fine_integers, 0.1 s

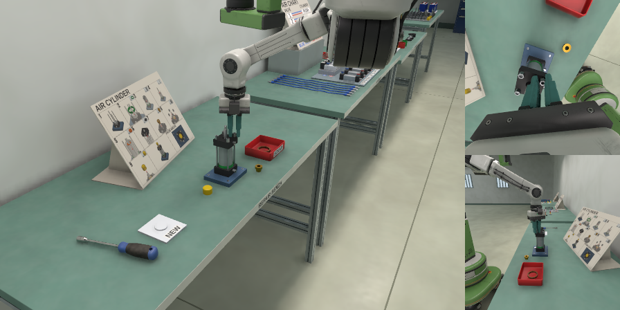R 820 -155 159, 0 0 -100, -71 -71 0, 14. Base. Camera -52 676 684, 65 -61 -45, -68 -73 1
82031,-15463,15887,29020,-12022,18,1411,0,0,0

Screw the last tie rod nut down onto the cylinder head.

82052,-15469,15947,31070,-4645,15,1411,6,7,0
